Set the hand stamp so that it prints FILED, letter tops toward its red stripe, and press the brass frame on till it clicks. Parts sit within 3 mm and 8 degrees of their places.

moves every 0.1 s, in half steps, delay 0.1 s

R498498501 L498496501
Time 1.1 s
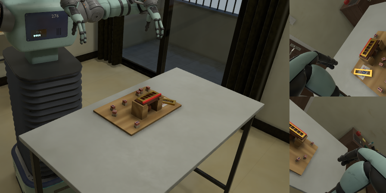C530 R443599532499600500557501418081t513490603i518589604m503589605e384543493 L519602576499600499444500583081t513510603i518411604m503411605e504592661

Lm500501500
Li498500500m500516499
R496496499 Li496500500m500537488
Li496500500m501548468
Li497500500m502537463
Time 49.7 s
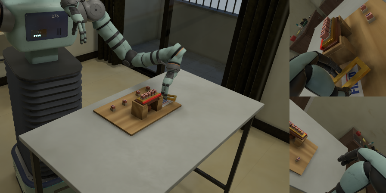C530 R443598532499600500557501418081t513490603i518589604m503589605e384543493 L538661545499600500526500597031t513482604i518439605m503439605e497647608

L473408477486466499500e502498499
L457416463479446495500e480520489
L449430455475436492500e460534476
L446446452476432490500e447538463
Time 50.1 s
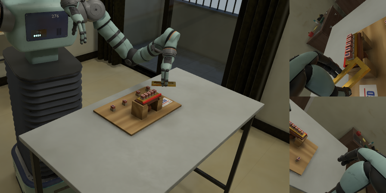C530 R443599532499600500557501418081t513490603i518589604m503589605e384543493 L532643539504599489495511599031t513483605i517440605m503439605e493650607

L446460450478432487500e435540452
L446472452479434483500
L449488455482438481500
L454506458486444482500
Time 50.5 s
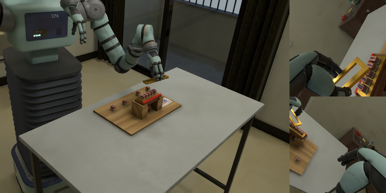C530 R443598532499600500557501418081t513490603i518589604m503589605e384543493 L522635528523595480450529582031t513483605i517440605m503439605e479657596

L466524471491462488500
L479538485496480491500
L491534496499492496500
L498522500
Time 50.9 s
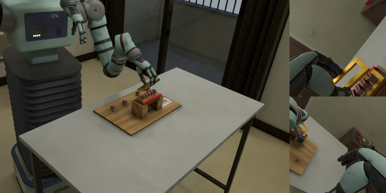C530 R443598532499600500557501418081t513490603i518589604m503589605e384543493 L517641522536592482434539565031t513483605i517440605m503439605e471661598

hold
hold
L498498501
hold
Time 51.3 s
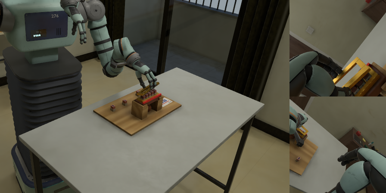C530 R443598532499600500557501418081t513490603i518589604m503589605e384543493 L517644522536592481434539565031t513483605i517440605m503439605e471661599

L498498501
L496502501
L496508501498500501500
L498512501
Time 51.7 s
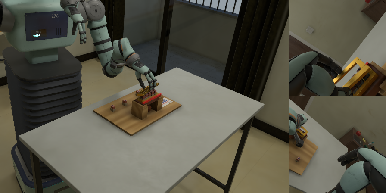C530 R443598532499600500557501418081t513490603i518589604m503589605e384543493 L517645522535592481434539564031t513483605i517440605m503439605e471662600

L498510501
L501504502e508500508
L505500505498500501500e510498509
L505502505490500508500e503502513
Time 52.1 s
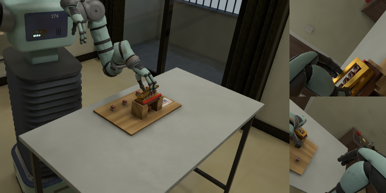C530 R443599532499600500557501418081t513490603i518589604m503589605e384543493 L517647523535592480434539564031t513483605i517440605m503439605e472662602

L503506505482500514500
L502502500487500511500
L503498495498500508500
L504498491514498518500
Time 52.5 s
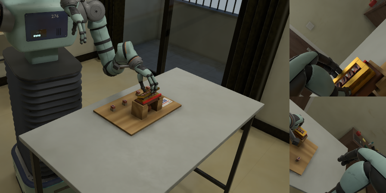C530 R443598532499600500557500418081t513490603i518589604m503589605e384543493 L518649522527592473430538561031t513483605i517440605m503439605e471662603

L504498491528500531500e516476422
L502498492534500537500e531464421
L501498496533500534500e531462429
L502496500522500522500
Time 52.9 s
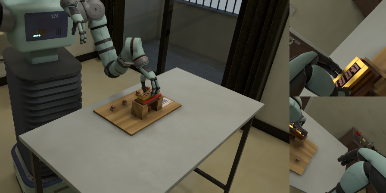C530 R443599532499600500557501418081t513490603i518589604m503589605e384543493 L519650521502600495425505566031t513483605i517440605m503439605e476656588

L500494502
hold
hold
hold
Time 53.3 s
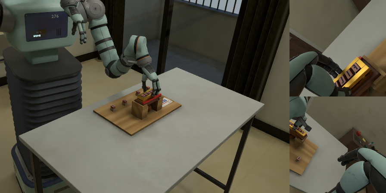C530 R443598532499600500557500418081t513490603i518589604m503589605e384543493 L519650522499600498425500566031t513483605i517440605m503439605e476655585

L498496500
hold
L498498501
L495502503
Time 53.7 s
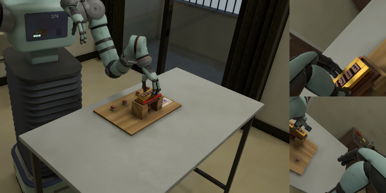C530 R443599532499600500557501418081t513490603i518589604m503589605e384543493 L519650522499600498425500566031t513483605i517440605m503439605e476655585

L495506503
L497508503
L498508501
L498510501
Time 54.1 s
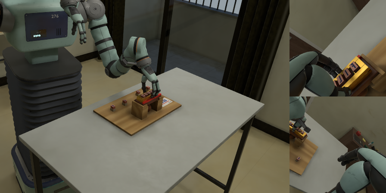C530 R443598532499600500557501418081t513490603i518589604m503589605e384543493 L518651522499600498425501566031t512483605i517440605m503439605e476656587

hold
hold
L498502501e505498503
L498494501
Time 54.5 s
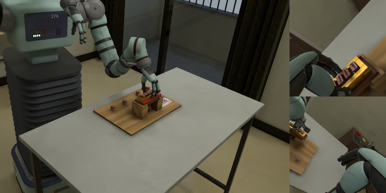C530 R443599532499600500557501418081t513490603i518589604m503589605e384543493 L518651522499600498425501566031t512482605i517440605m503439605e476656587

L498490501
L496486501
hold
hold
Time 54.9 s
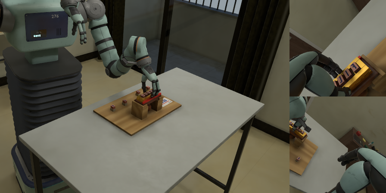C530 R443599532499600500557501418081t513490603i518589604m503589605e384543493 L518650522499600498425500566031t512483605i517440605m503439605e476656586

hold
L498494501
hold
L498496501
L498500501t501484496i500511497m500506498
L498502501t500494499i500504499m500502499
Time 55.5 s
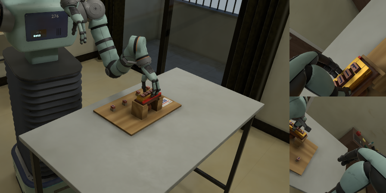C530 R443598532499600500557501418081t513490603i518589604m503589605e384543493 L518650522499600498425500566031t512483605i517440605m503439605e476656586

L498500501t500501500i500499500m500499500
Lt500501500m500499500
L498494500t500502500i500498500m500498500
Lt500502500i500498500m500498500
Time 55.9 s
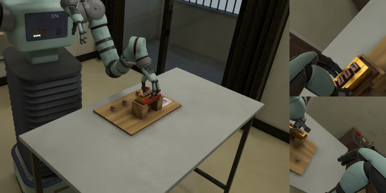C530 R443598532499600500557501418081t513490603i518589604m503589605e384543493 L518651522499600498425500566035t512485605i517438605m503438605e476656587

L498492501t500505500i500495500m500495500
L498480501t500509500i500490500m500490500e514492495
L498464501e523484491
L503452507500504500500e521480482
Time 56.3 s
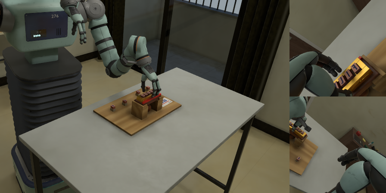C530 R443599532499600500557501418081t513490603i518589604m503589605e384543493 L518648522499600498425500566048t512491605i517431605m503431606e478654585

L510444517500508500500e514478475
L532442540500518500500e523478481
L552442566502530500500i501500500e540474497
L564446579500536498500e574468542
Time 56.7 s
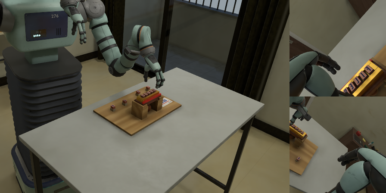C530 R443599532499600500557501418081t513490603i518589604m503589605e384543493 L524637528498600498432500574055t512495605i517427605m503427605e484649582

L567450584500538498500e603456594
L560462578502536499500e590454606
L548474565500530500500e560460586
L531490542500520500500e528480554
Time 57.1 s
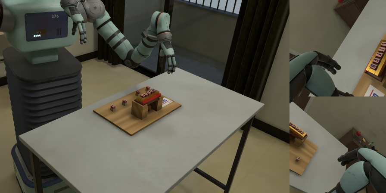C530 R443598532499600500557500418081t513490603i518589604m503589605e384543493 L538628545500600500455500589055t512495605i518427605m503427605e502640603

L515504522500512500500e508496527
L506504510
L499500504
hold
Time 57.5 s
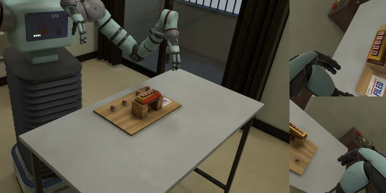C530 R443599532499600500557501418081t513490603i518589604m503589605e384543493 L542629549499600499462500593055t512495605i518427605m503427605e503640607

hold
hold
hold
hold
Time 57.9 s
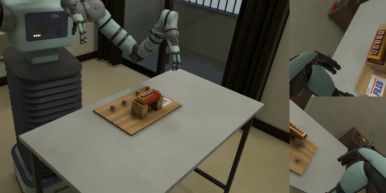C530 R443598532499600500557501418081t513490603i518589604m503589605e384543493 L541629550499600499462500593055t512495605i518427605m503427605e503640607

hold
hold
hold
hold
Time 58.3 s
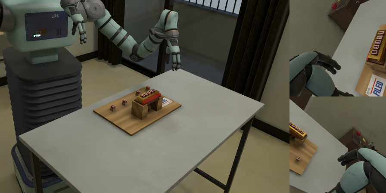C530 R443598532499600500557501418081t513490603i518589604m503589605e384543493 L541629550499600500462500593055t512495605i518427605m503427605e503640607

hold
hold
hold
hold
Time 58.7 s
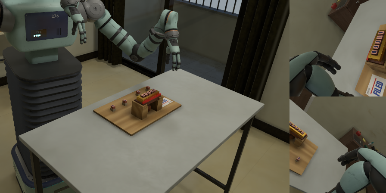C530 R443598532499600500557501418081t513490603i518589604m503589605e384543493 L541629550499600500462500593055t512495605i518427605m503427605e503640607

done
